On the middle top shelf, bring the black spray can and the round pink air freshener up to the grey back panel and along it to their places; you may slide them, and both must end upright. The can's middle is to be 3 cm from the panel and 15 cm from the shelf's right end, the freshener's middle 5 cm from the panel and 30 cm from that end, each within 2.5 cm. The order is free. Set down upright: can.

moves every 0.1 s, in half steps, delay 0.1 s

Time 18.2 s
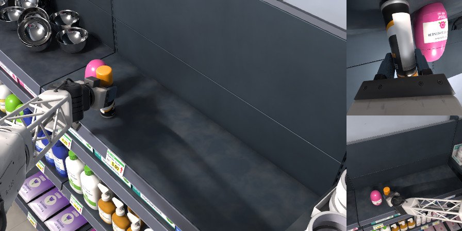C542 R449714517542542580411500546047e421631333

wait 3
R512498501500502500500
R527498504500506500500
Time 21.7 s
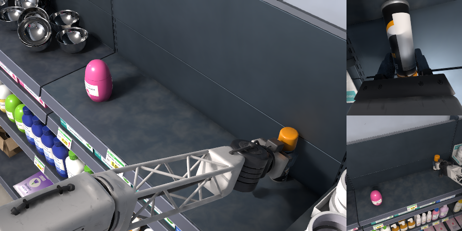C542 R571716456567543561432500574047e427640329

R500500500
hold
R500500500500500500529
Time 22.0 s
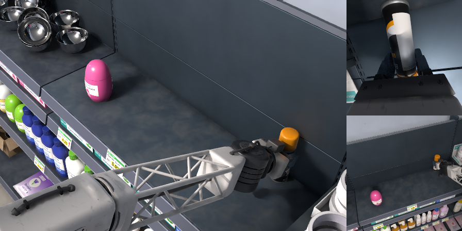C542 R571716456567542561433500574047e427640329

hold
hold
hold
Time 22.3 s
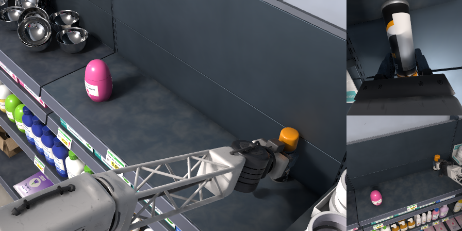C542 R571716456567543561433500574052e427640329

hold
hold
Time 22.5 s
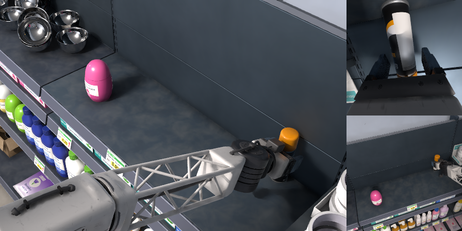C542 R571716456567543561433500574076e427640329

R497500499
R492496493
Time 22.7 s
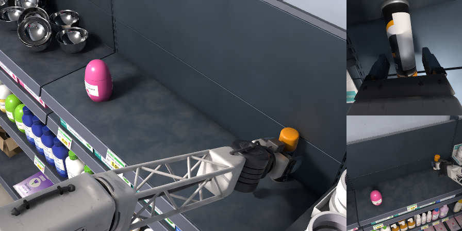C542 R571716456567543561433500574076e427640329

R483488484
R468478469
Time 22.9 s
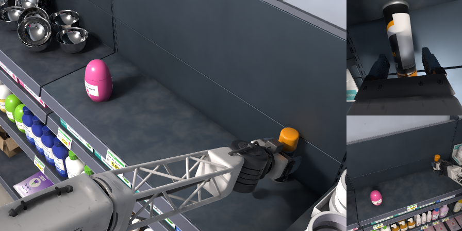C542 R570716455567543561433500574076e426640329

R451470458500500500518
R432466457
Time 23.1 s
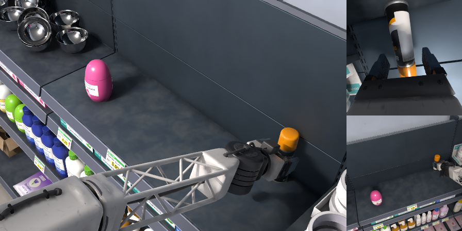C542 R567714452567542561433500574076e423638326

R417464462
R407474490
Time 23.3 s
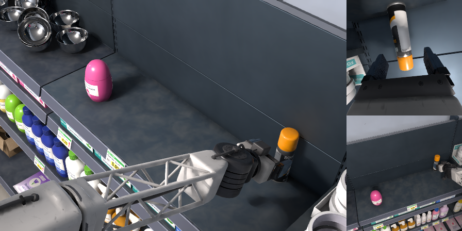C542 R558709447567542561433500574090e417634320

R400486521
R399496544e485486467
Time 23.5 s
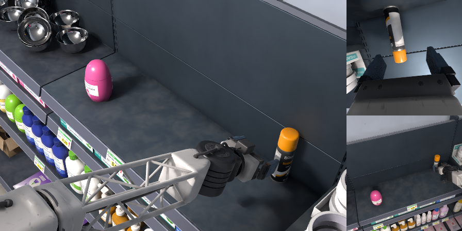C542 R548707446567542561433500574094e411631314

R401500552e496488475
R403500556e502490478
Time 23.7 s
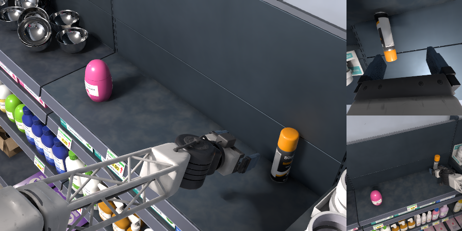C542 R537706451567542561433500574094e408630310

R403502556e507494483
R403500556e510496485
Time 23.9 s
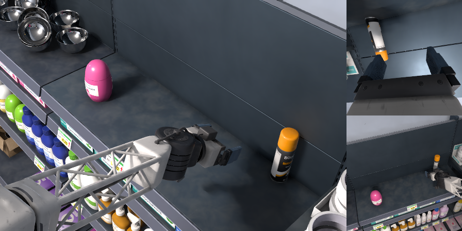C542 R527706457567542561433500574094e409629308

R404502553e515496490
R404502553e518496495
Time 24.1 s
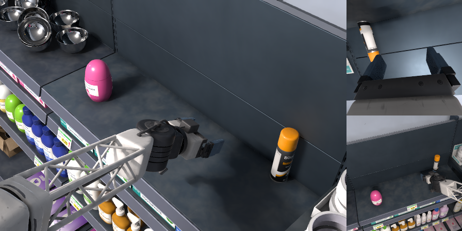C542 R519706462567542561433500574094e410629306

R403502556e519496501
R403500556e522496507
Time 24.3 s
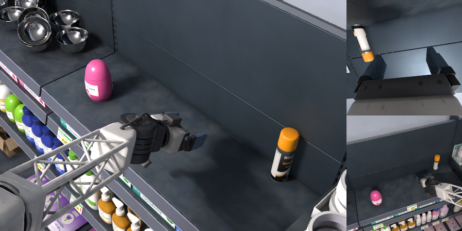C542 R506706469567542561433500574094e411628305

R405500555e520498512
R404500553e520498517
